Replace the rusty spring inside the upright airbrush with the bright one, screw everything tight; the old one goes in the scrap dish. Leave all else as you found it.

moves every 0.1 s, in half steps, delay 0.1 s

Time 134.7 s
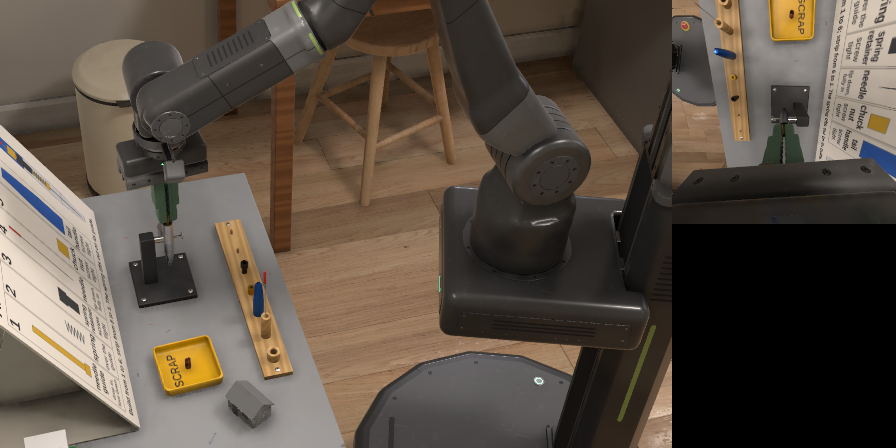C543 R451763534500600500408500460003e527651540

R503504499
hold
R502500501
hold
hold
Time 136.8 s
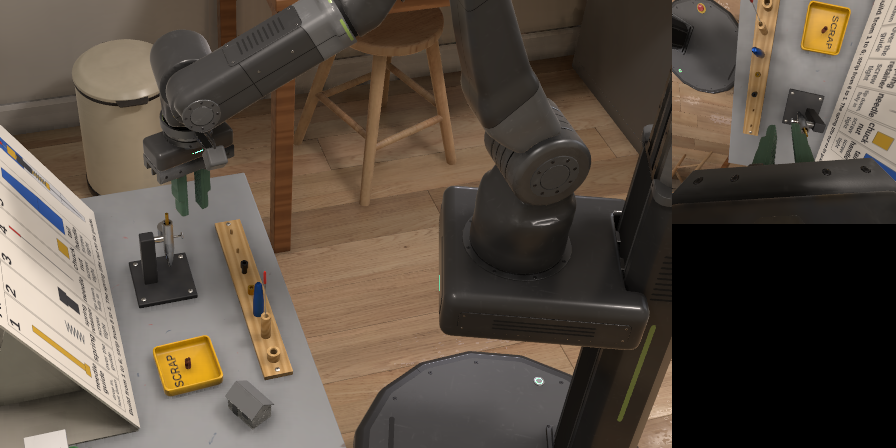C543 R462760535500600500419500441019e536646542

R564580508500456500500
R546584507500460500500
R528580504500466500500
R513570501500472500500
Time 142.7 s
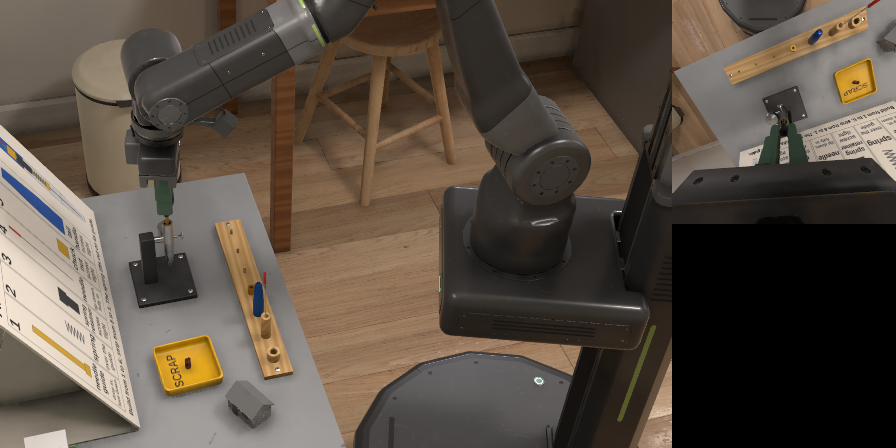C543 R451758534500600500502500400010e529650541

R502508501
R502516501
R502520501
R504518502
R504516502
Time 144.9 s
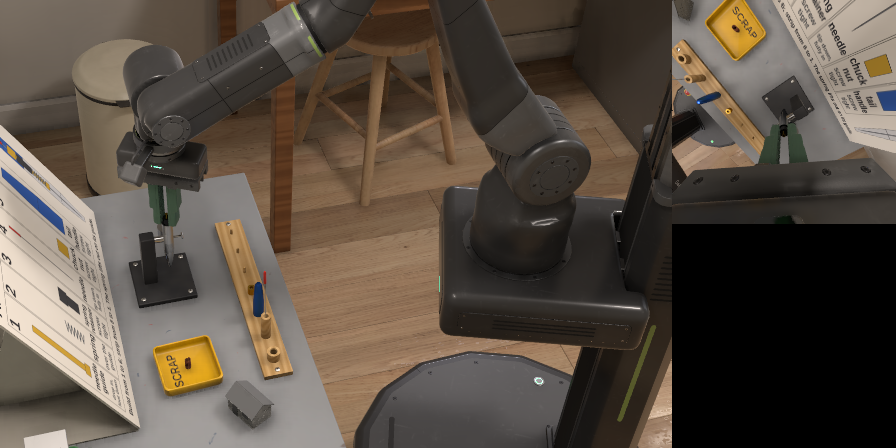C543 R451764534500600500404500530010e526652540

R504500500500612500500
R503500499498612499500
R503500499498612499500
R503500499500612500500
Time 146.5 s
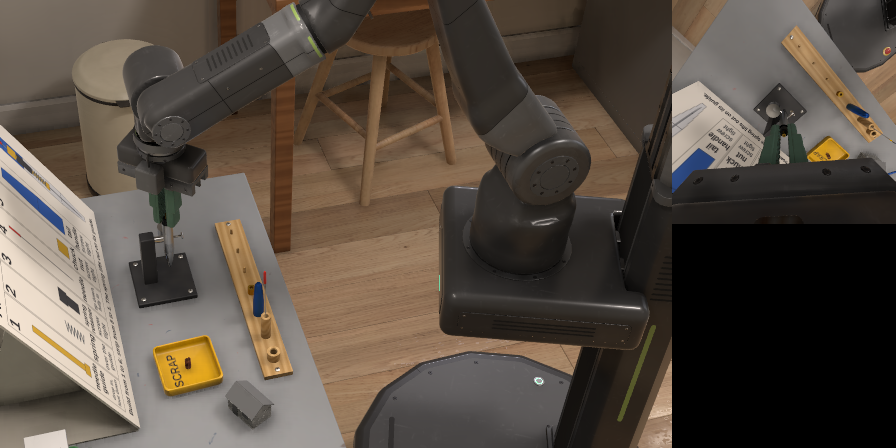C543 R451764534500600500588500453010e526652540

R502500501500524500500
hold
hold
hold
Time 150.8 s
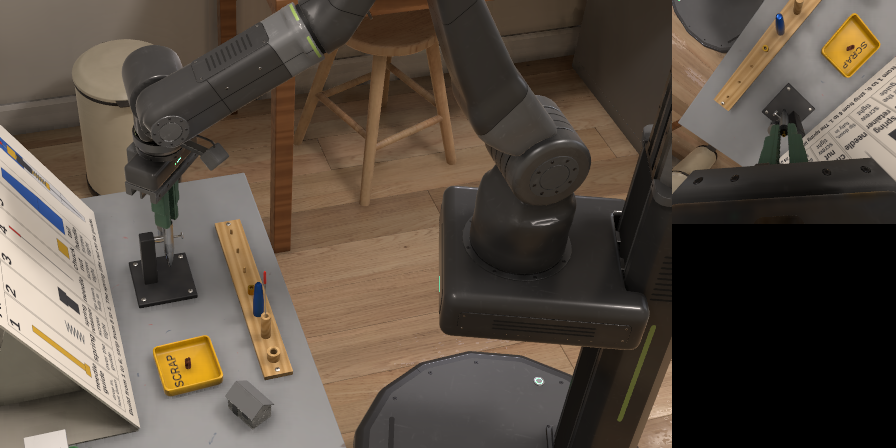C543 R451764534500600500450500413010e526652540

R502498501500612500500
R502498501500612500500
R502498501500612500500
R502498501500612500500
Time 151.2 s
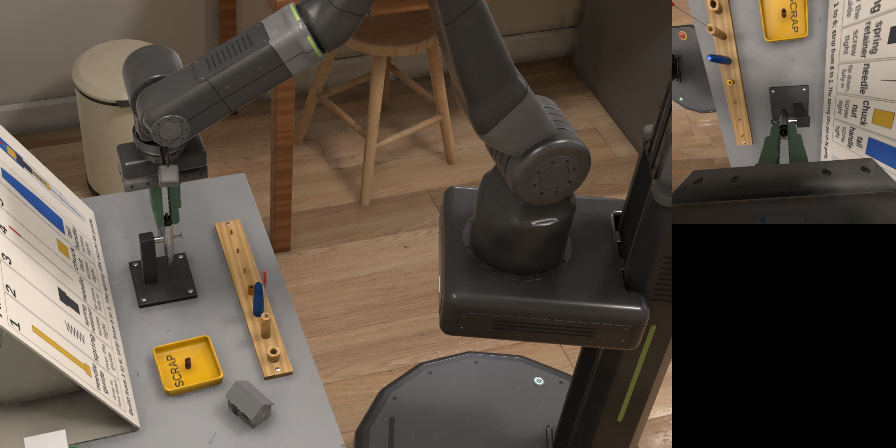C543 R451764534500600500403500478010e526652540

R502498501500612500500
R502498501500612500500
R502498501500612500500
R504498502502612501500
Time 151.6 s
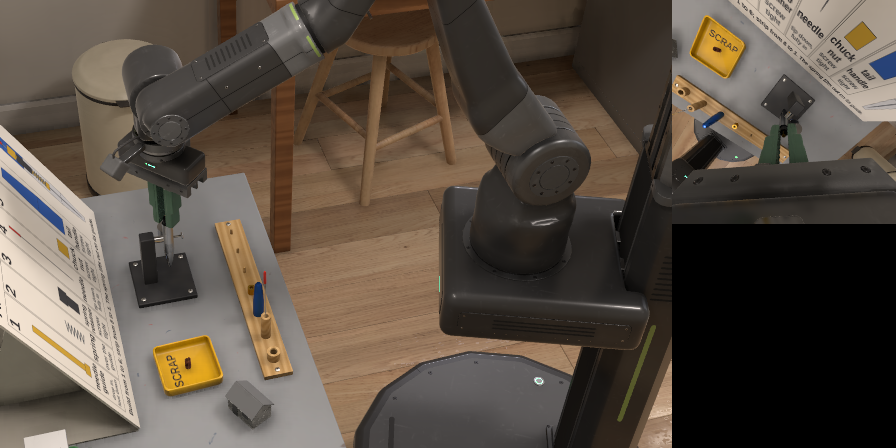C543 R451764534500600500418500557010e526652540

R504498502502612501500
R504498500500612500500
R503498499500612500500
R503498499500612500500
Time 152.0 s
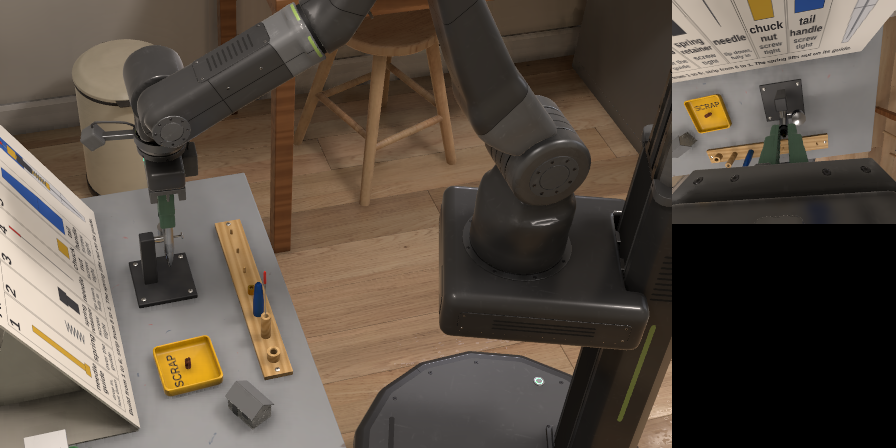C543 R451764534500600500487500599010e526652540

R504498500500612500500
R503498499498612499500
R503498499498612499500
R503498499500612500500
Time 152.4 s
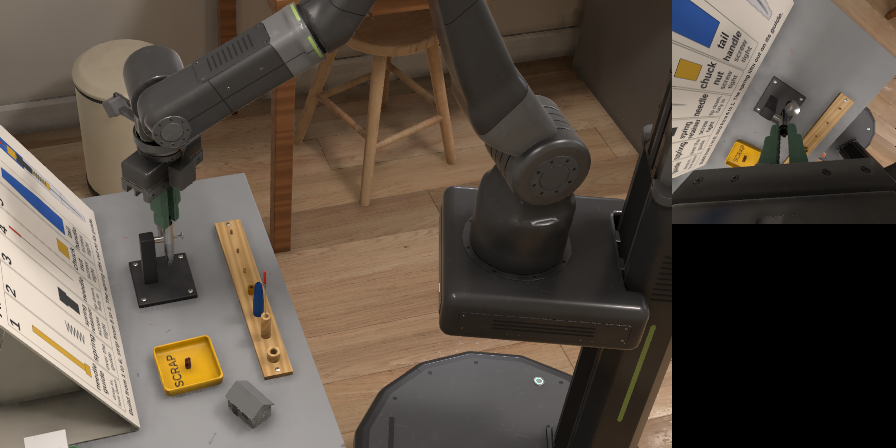C543 R451765534500600500565500576010e526652540

R503498499500612500500
R503498499500612500500
R503498499500612500500
R503498499500612500500
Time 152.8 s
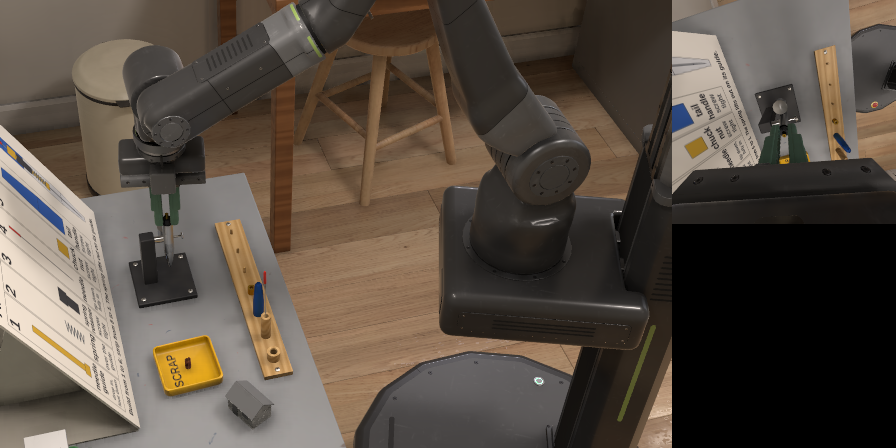C543 R451765534500600500600500503010e526652540

R503498499498604499514
R503498499498566499507
R503498499500524500500
hold
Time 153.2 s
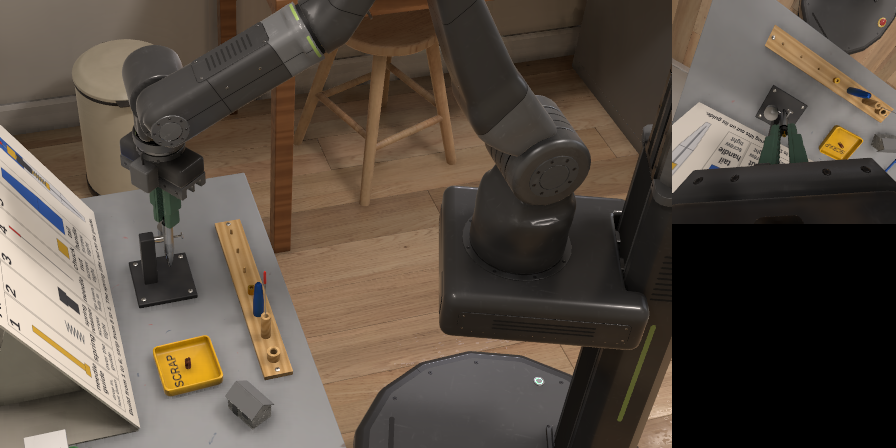C543 R451765534500600500579500438016e526652540

hold
hold
R502500501500492500500
R502500501500454500500
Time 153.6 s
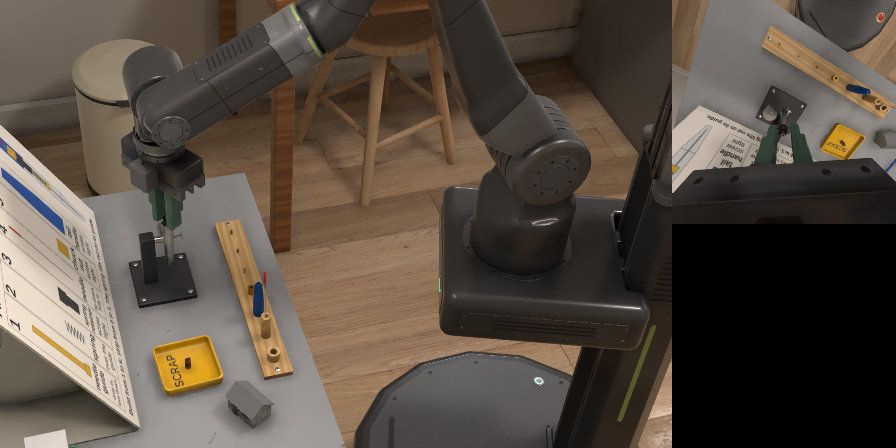C543 R451764534500600500578500437017e526652539

R502498501500412500500
R502498501500392500500
R502498501500388500500
R502498501498388499500
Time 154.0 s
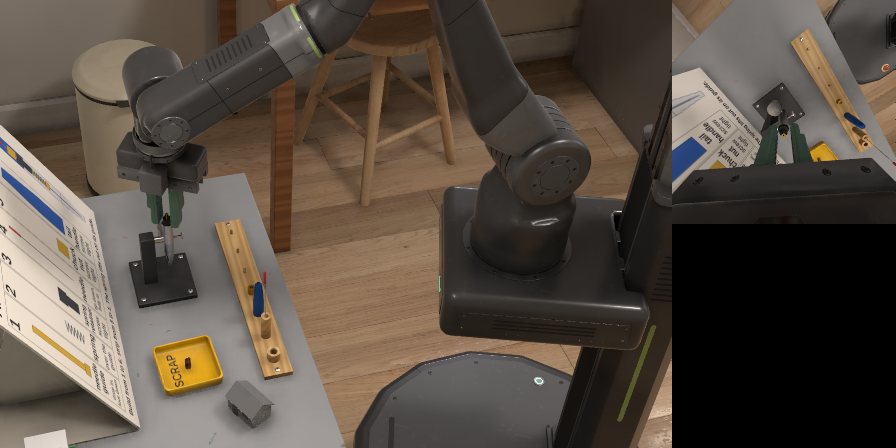C543 R451765534500600501599500486017e526652539

R502498501498388499500
R502498501500388500500
R502498501499388502500
R502498501500388500500
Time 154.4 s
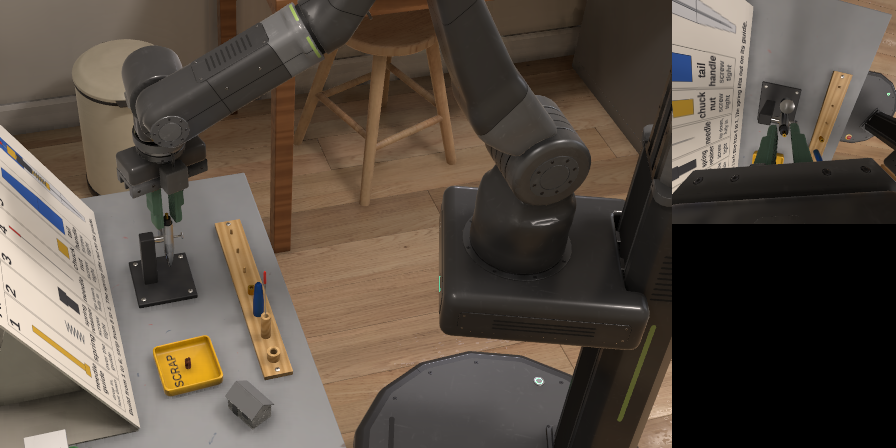C543 R451765534500600500577500564017e526652539

R504500502500388500500
R502500501500388500500
R502498501500388500500
R502498501500388500500
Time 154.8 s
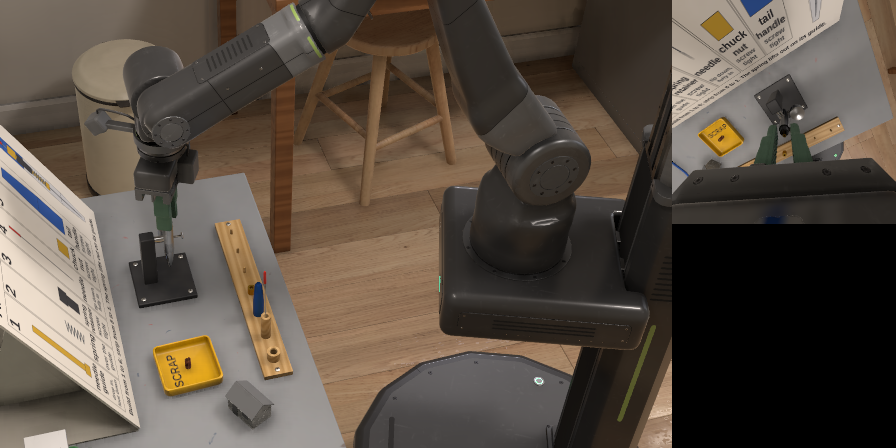C543 R451765534500600500504500600017e526652540

R502498501500388500500
R502498501500388500500
R502498501500388500500
R502500501500388500500
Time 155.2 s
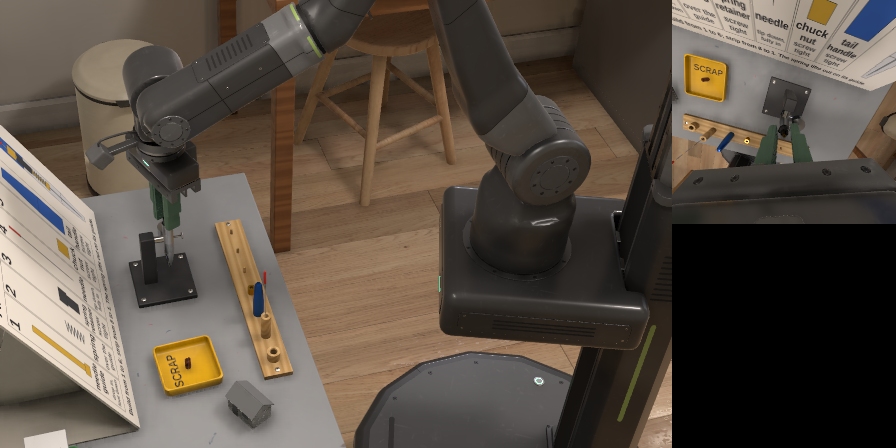C543 R451765534500600500429500570017e526652540

R502500501500388500500
R502498501500388500500
R502498501500390500500
R502498501499390502500
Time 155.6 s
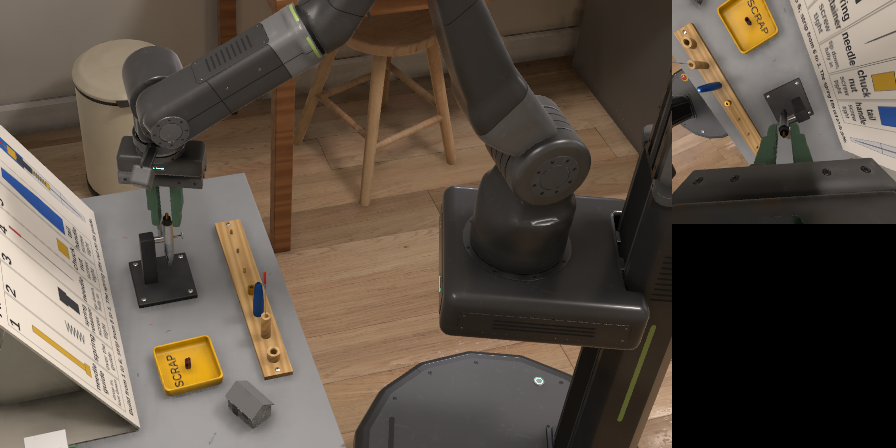C543 R451765534500600500400500494017e526652540

R502498501499388502500
R504498502500388500500
R504498502500396500500
R502498501500434500500
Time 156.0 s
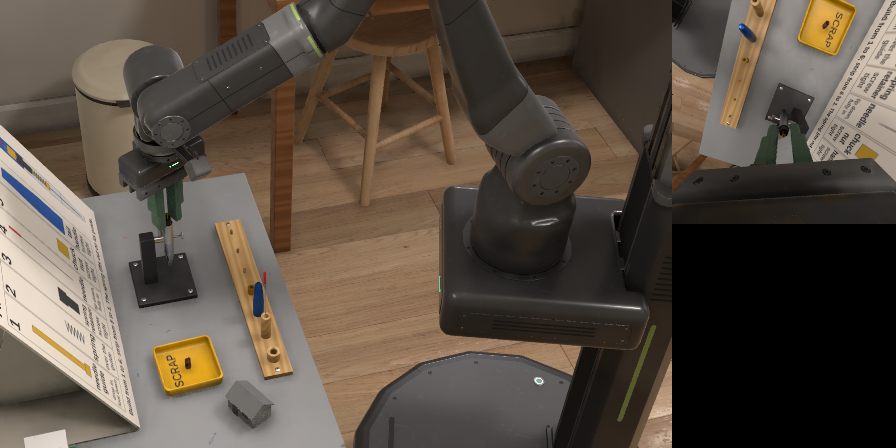C543 R451765534500600500437500423017e526652540

R502498501500476500500
R502500501500496500500
R502500501500500500483
hold
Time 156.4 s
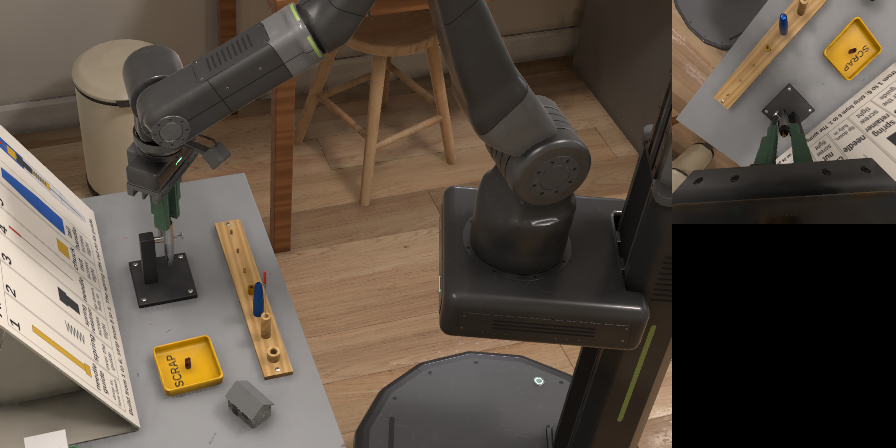C543 R451765534500600500462500407017e526652540

hold
hold
hold
hold
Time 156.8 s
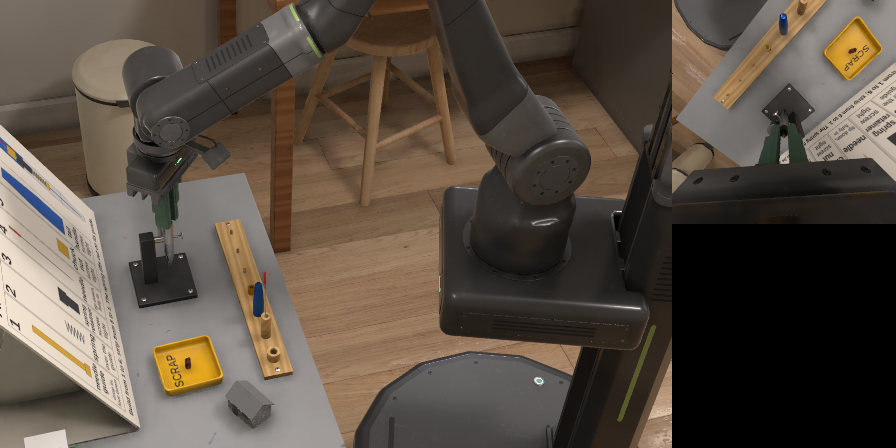C543 R451765534500600500462500408009e526652540

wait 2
R502498501499546502500
R502498501499592502500
R502498501500610500500
R502498501500612500500
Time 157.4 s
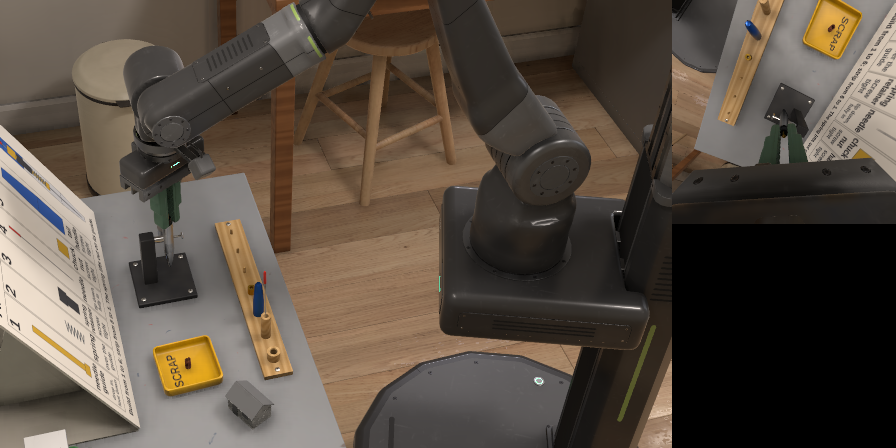C543 R451765534500600500427500432009e526652540

R502498501500612500500
R502498501500612500500
R502498501500612500500
R502498501500612500500
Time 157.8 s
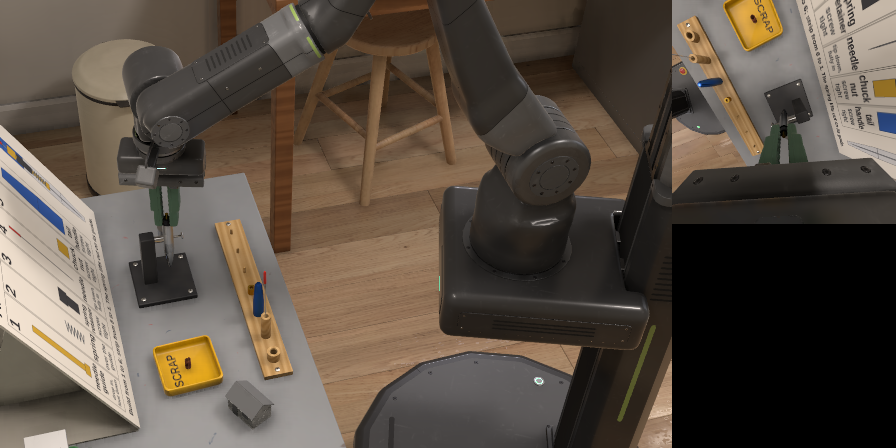C543 R451765534500600500400500509009e526652540

R502498501500612500500
R502498501500612500500
R502498501500612500500
R502498501500612500500
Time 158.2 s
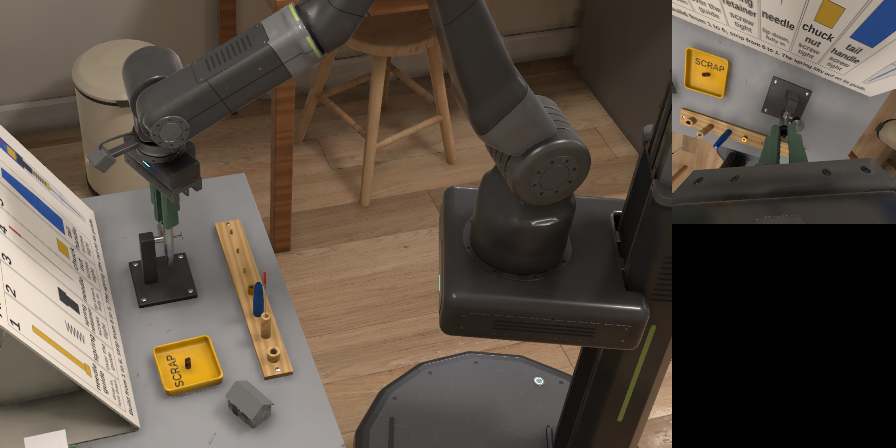C543 R451765534500600500440500580009e526652540

R504498502500612500500
R504498502500612500500
R504498502500612500500
R504498500500612500500
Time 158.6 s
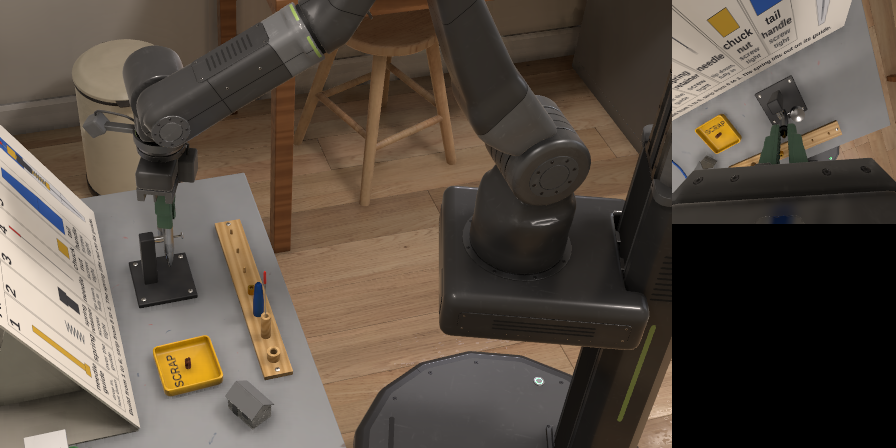C543 R451765534500600500519500598009e526652540

R503498499500612500500
R503498499500612500500
R503498499500612500500
R503498499500612500500
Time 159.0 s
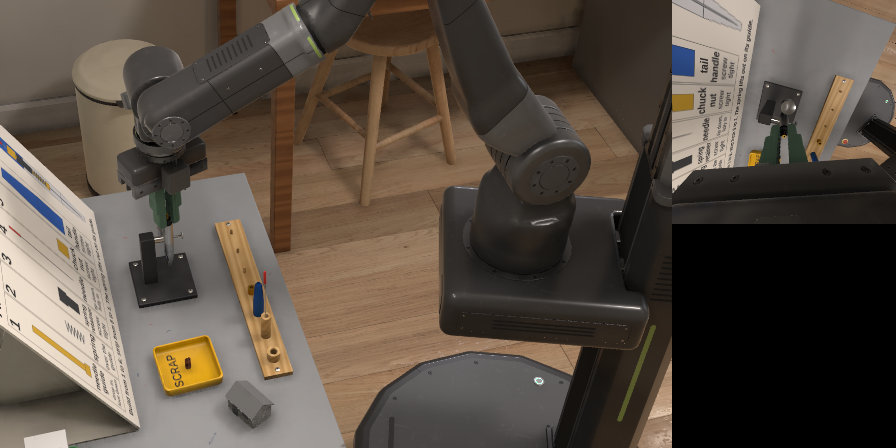C543 R451765534500600500585500552009e526652540

R503498499498612499500
R503498499498612499500
R503498499500612500500
R503498499500604500514
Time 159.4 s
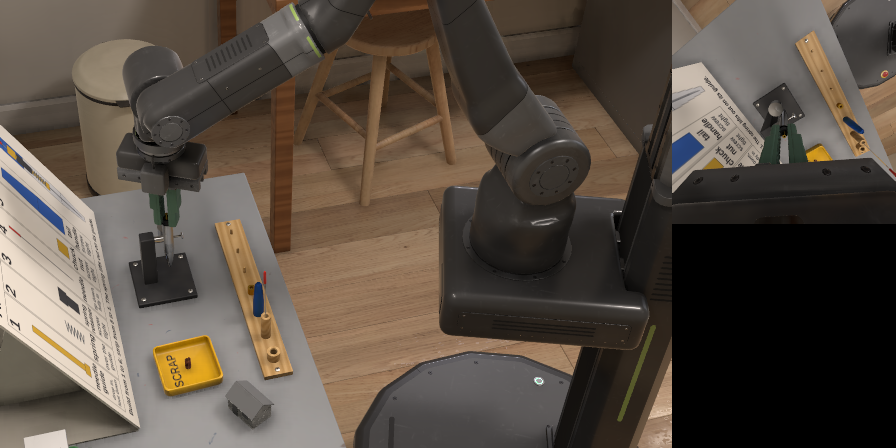C543 R451765534500600500596500472009e526652540

R503498499500566500507
hold
hold
hold
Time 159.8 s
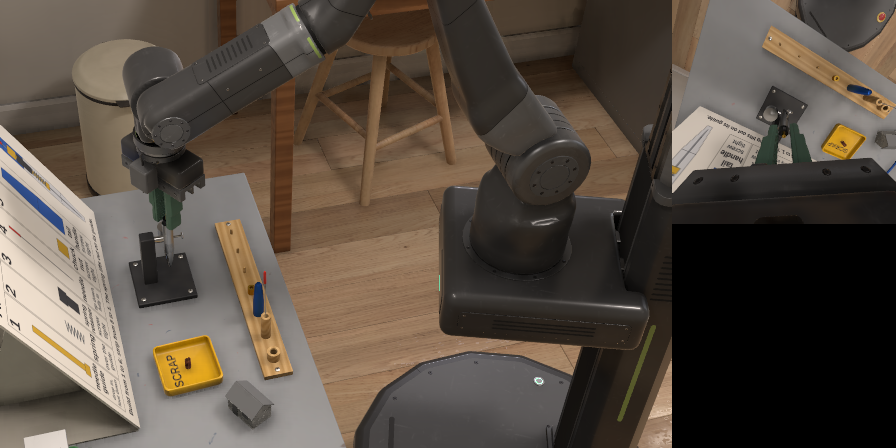C543 R451765534500600501578500437023e526652539

hold
R501498503500492500500
R501498503500456500500
R502498501499418502500
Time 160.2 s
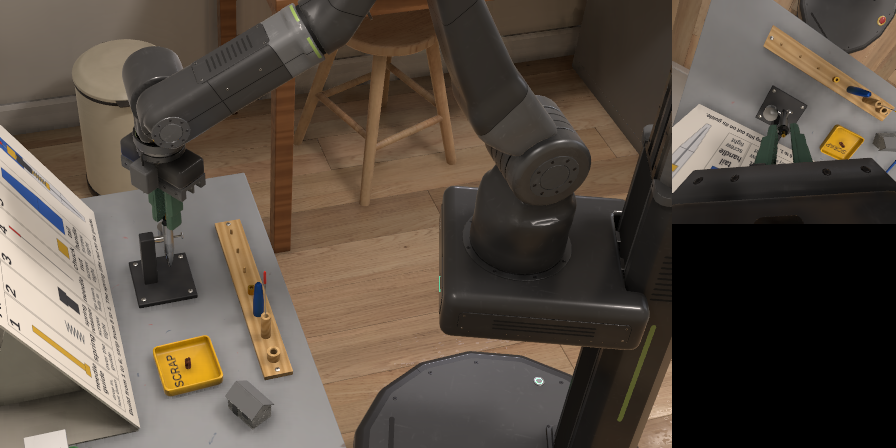C543 R451765534500600501582500442016e526652539

R502500501499398502500
R502498501500394500500
R502498501501394498500
R502498501500396500500
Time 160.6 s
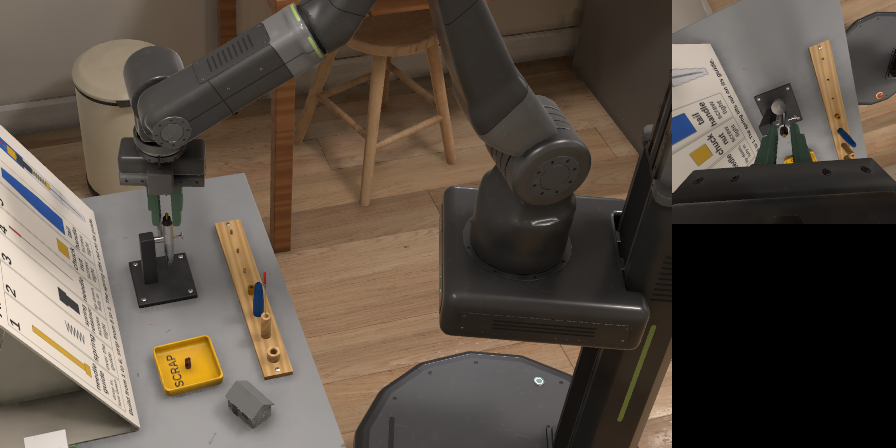C543 R451765534500600500599500513016e526652540

R503500499500396500500
R504498500500394500500
R502498501500394500500
R502498501500394500500
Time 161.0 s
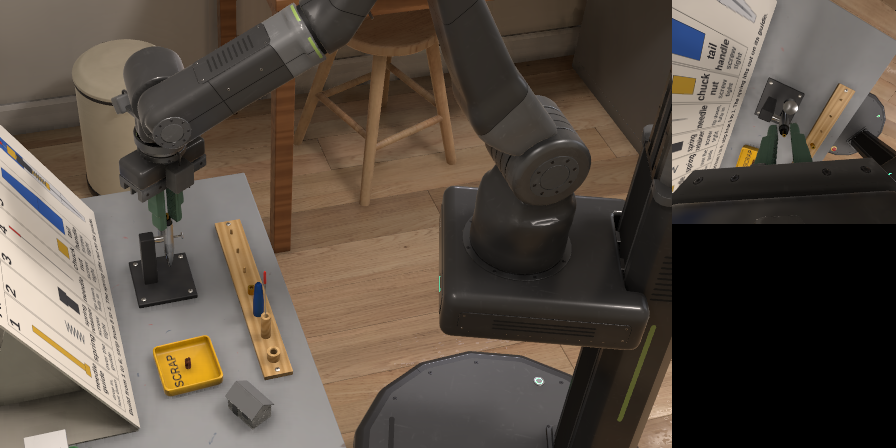C543 R451765534500600500561500579016e526652539

R502500501500394500500
R502498501500394500500
R504498502500394500500
R502498501500394500500
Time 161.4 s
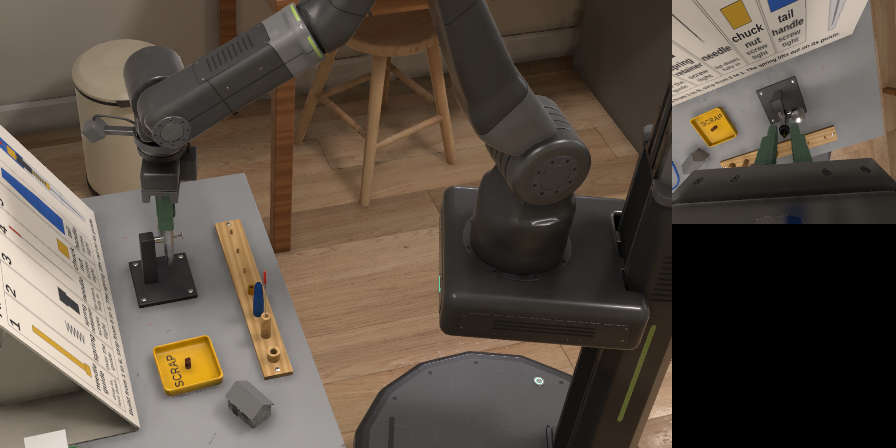C543 R451765534500600500487500599016e526652540

R502498501500396500500
R502498501500396500500
R502498501500394500500
R502498501500394500500
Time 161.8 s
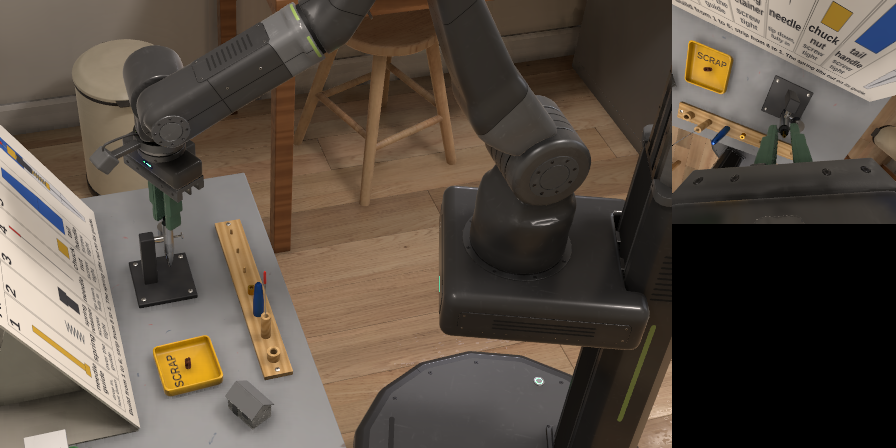C543 R451765534500600500421500561016e526652540

R502500501500394500500
R502500501500394500500
R502498501499394502500
R502498501499394502500
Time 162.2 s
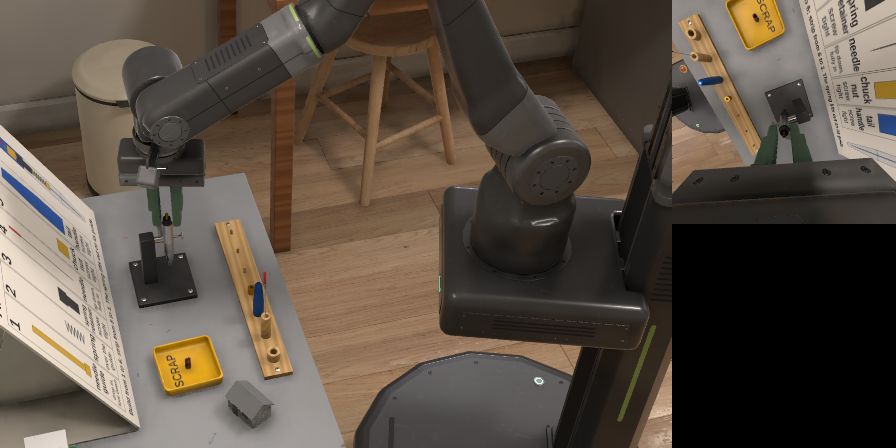C543 R451765534501600500401501487016e526652540

R502498501500396500500
R502498501500396500500
R502498501500394500500
R502498501499400502500
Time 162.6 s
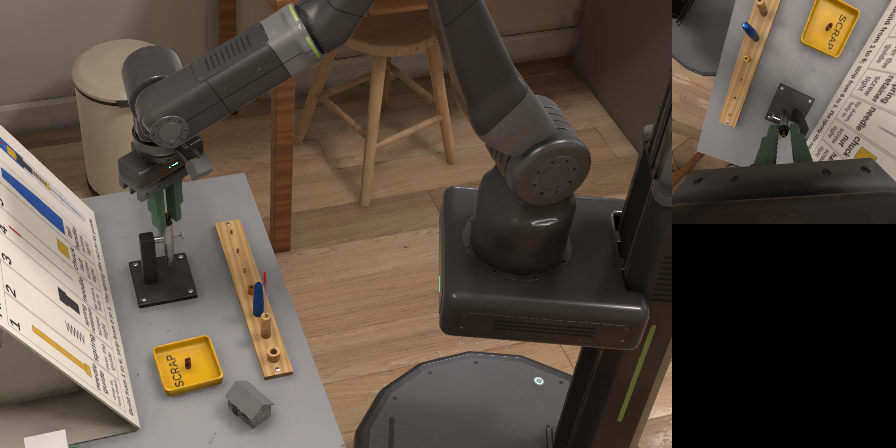C543 R451765534501600500439500421016e526652540

R502498501499438502500
R502498501500478500500
hold
R502500501500500500484
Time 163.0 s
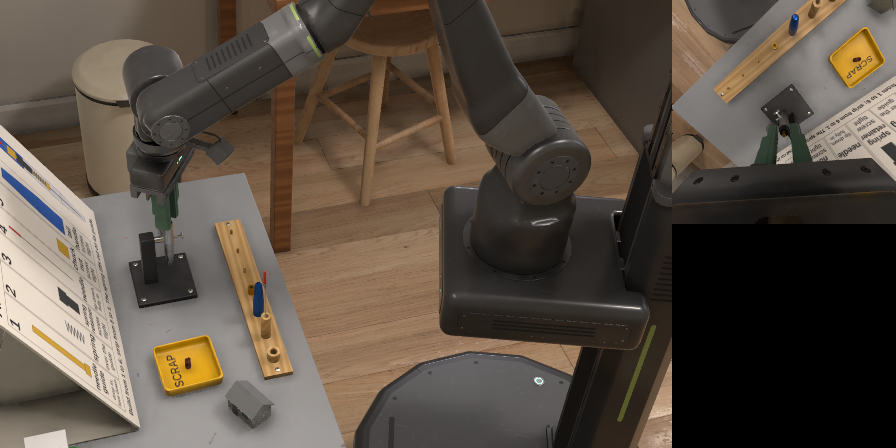C543 R451765534500600500473500404016e526652540

hold
hold
hold
hold
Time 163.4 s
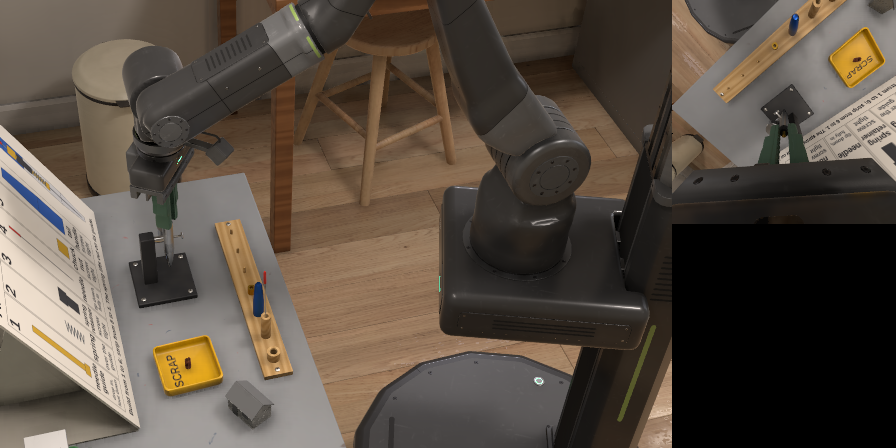C543 R451765534500600500473500404010e526652540

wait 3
R502498501500546500500
R502498501500592500500
R502498501500610500500
R502498501500612500500
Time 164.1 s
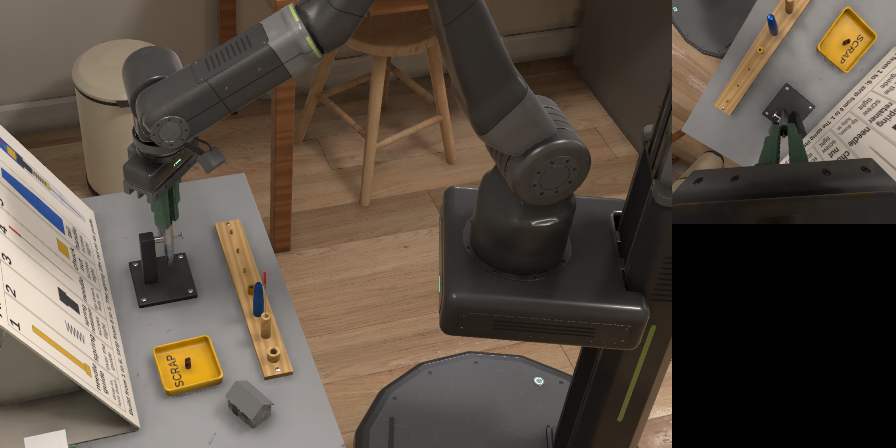C543 R451765534500600500443500418010e526652540

R502498501502612501500
R502498501502612501500
R502498501500612500500
R502498501500612500500
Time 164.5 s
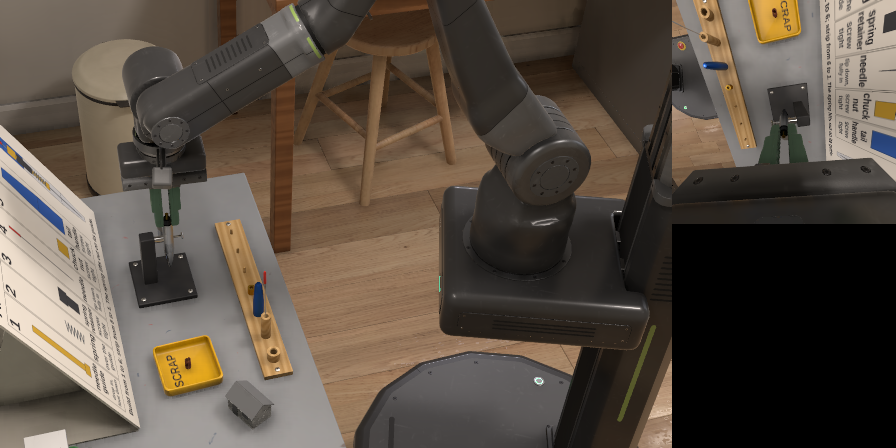C543 R451765534500600500401500487010e526652539

R502498501500612500500
R502498501500612500500
R502498501500612500500
R502498501500612500500
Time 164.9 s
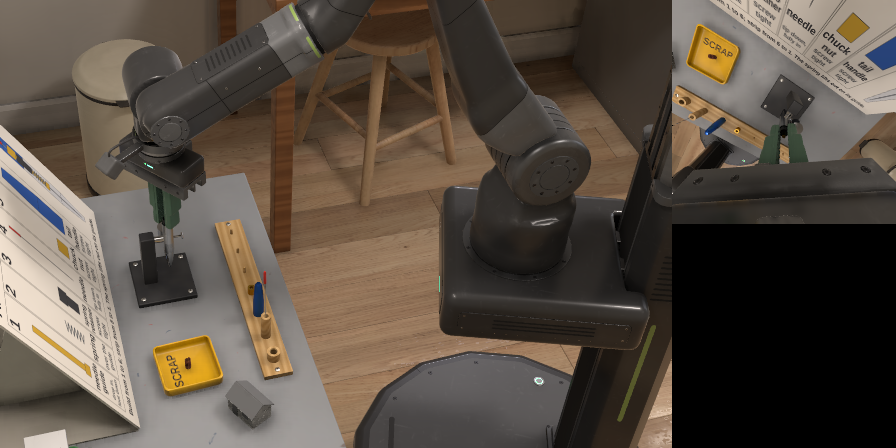C543 R451765534500600500424500565010e526652540

R504498502500612500500
R504498500500612500500
R504498500500612500500
R504498500500612500500
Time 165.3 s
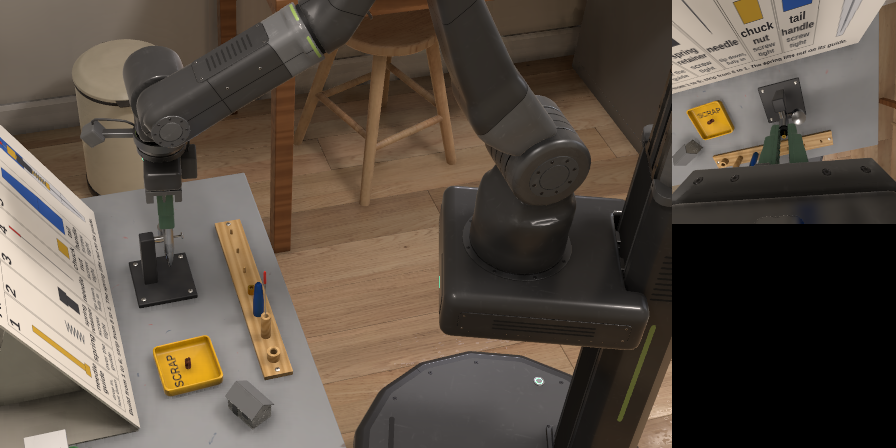C543 R451765534500600500497500600010e526652540

R503498499500612500500
R503498499501612498500
R503498499498612499500
R502498501499612502500
